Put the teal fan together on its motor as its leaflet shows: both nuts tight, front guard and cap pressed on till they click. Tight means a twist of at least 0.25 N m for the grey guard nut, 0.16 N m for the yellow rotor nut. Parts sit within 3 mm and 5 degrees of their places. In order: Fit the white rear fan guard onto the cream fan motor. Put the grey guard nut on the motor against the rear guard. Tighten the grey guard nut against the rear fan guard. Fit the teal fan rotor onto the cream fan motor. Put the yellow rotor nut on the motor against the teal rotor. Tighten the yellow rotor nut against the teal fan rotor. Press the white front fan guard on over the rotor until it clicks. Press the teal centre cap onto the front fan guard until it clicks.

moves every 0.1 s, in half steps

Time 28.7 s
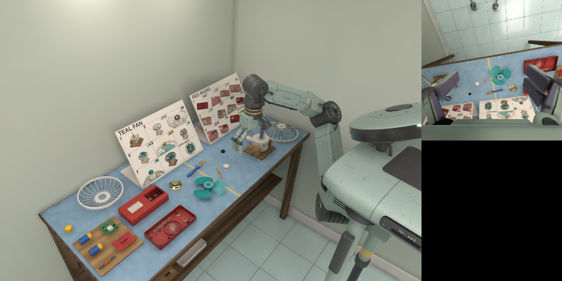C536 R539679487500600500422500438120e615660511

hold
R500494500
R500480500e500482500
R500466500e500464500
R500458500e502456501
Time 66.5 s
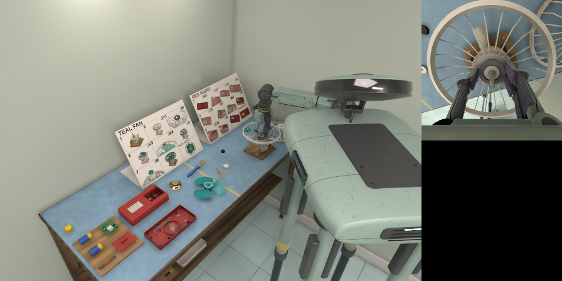C536 R569736589500600500589500546052e647674543

R498500500500608500500
R498500500500610500500
R500500500500608500500e500502500
R500500500500606500500
R500500500500608500500e498496500
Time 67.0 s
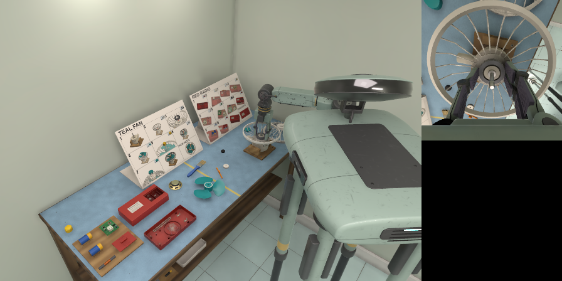C536 R569736589500600500586500450052e647670542

R498500500500606500500e502506502
R498500500500610500500
R500500500500608500500e498486496
R500500500500600500500
R500500500500560500500
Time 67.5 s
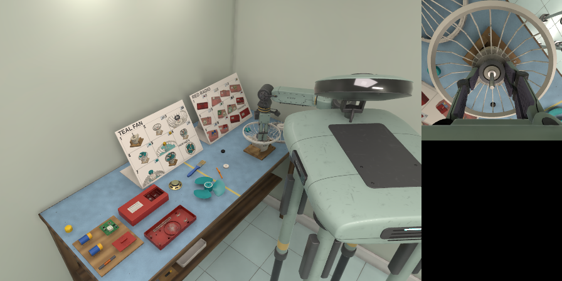C536 R569736589500600500495500400052e646668542

R500500500500522500500
hold
hold
R498500498500454502514
R498500498500410500510
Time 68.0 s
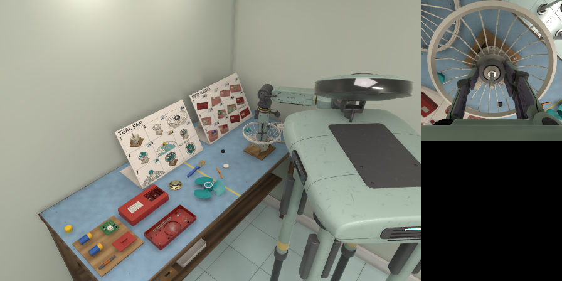C536 R569736589500600500498500400054e646668542

R500500500500392500500
R502500502500392500500
R502500500500390500500
R500500500500392500500
R500500500500392500500
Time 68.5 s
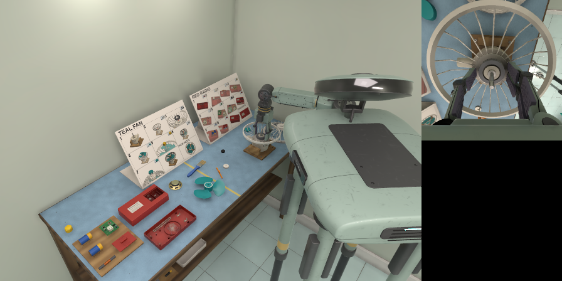C536 R569736589500600500578500437062e648674543

R500500500500390500500e503532508
R500500500500392500500
R500500500500394500500
R500500500500390500500
R500500500500392500500
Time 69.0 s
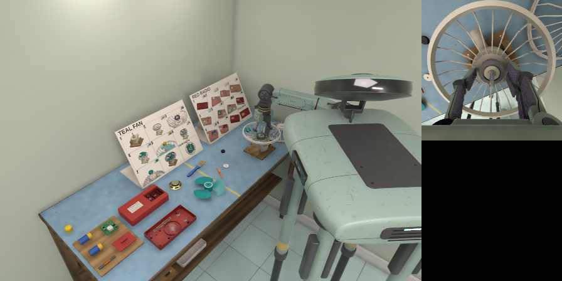C536 R569736589500600500590500544062e648681545

R500500500500394500500
R500500500502390500500
R498500500502390500500
R500502500500392500500
R500502500500392500500
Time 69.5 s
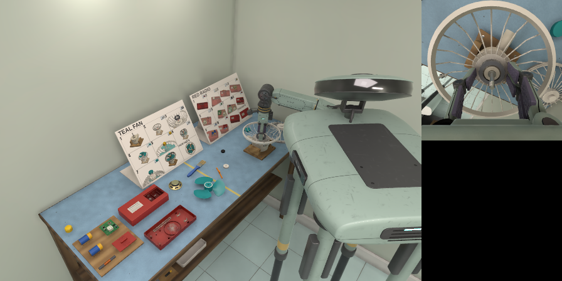C536 R569736589500600500511500599062e648685546

R500500500500404500484
R500498500500476500500
R500500500500554500500
R500502500500590500500e502494498
R500502500500596500500
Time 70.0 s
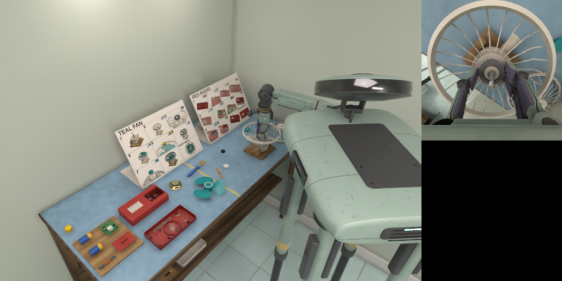C536 R569736589500600500500500600053e648686546

R500502500500600500500
R500502500500598500500
R500502500498598500492
R500502500498596500500
R500502498500596500500
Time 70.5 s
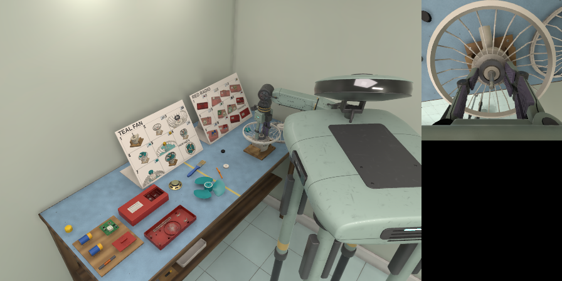C536 R569736589500600500585500553052e648681545

R500502498500596500500
R500502498498596500500
R498502498498596500500e498488498
R498502498500596500500
R498500498500590500500
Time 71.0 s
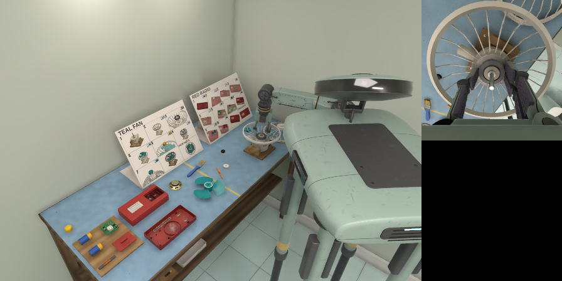C536 R570736589500600500594500466052e648677544

R498500498500568500500
R498500498498542500500
R498500498498530502500
R498500498500528502500
R498500498500526500500
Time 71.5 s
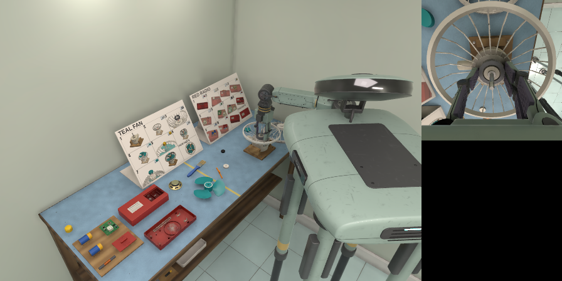C536 R570736589500600500570500429052e647674543

R498500498500524500500
R498500498500526500500
R498500498500526500500
R498500498500528500500
R500500500500496500500
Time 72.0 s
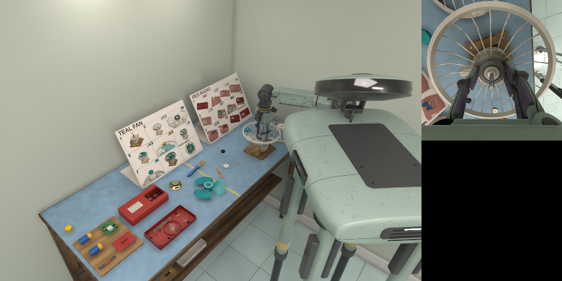C536 R569736589500600500552500414052e647672543

hold
hold
R500500500500498500500
hold
R500500500500502500490
R500500500500514500500
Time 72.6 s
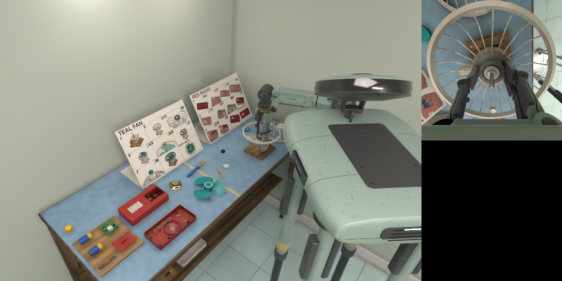C536 R569736589500600500557500418052e647672543

R500500500500526500500
R502500500500532500500
R502500500500532500500
R502500500500522500500
R500500500500512500500
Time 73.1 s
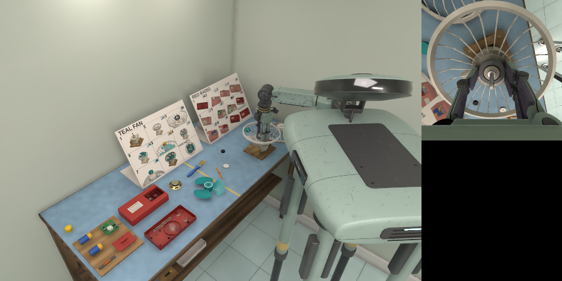C536 R569736589500600500539500408053e647671542

hold
hold
R502500500500522500500
R502500500500538500500
R502500500500530500500
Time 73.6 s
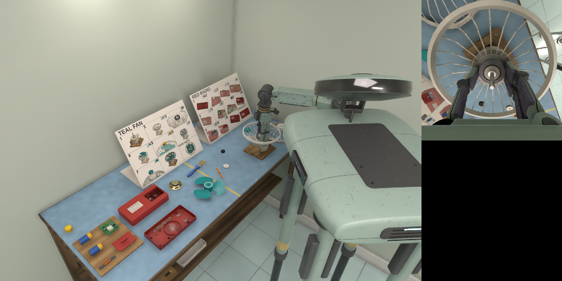C536 R569736589500600500525500403053e647669542

hold
hold
R500498500500504498514
R500498498500504498511
R500498498500502500500
